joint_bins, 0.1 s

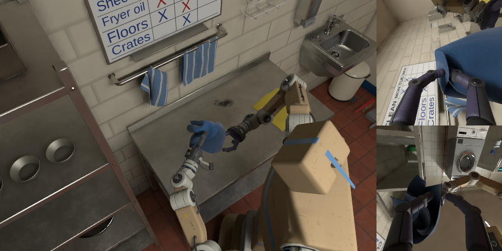R joints 166 100 137 122 33 36 -37, 322 -239 1141, 55 82 17, -83 56 0, 25, tips 0 -21 146, 0 21 146. L joints 74 1 -65 71 -30 33 55, 387 -194 1307, -23 -97 6, 14 -10 -99, 0, tips 0 22 145, 0 5 138. Torso joints 614. Camera 298 440 2299, 14 -55 -83, -98 -20 -3

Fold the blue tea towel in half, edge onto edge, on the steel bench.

128 128 128 128 128 128 128 33 128 129 128 128 127 128 128 128 128 128 128 128 128 0 128 128 128 128 128 128 128
